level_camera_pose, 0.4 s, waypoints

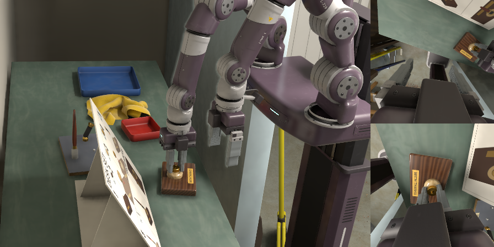R 47 946 1527, 0 100 -1, -94 0 -33, 24. L 159 780 1351, 0 100 0, -37 0 93, 94. Base. Camera 1847, 4 46 88, 100 -8 0
R512736632500600499406500467024 L540695588500600500463500593094 B500500500

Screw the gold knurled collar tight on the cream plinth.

R511736632500600500419500559000
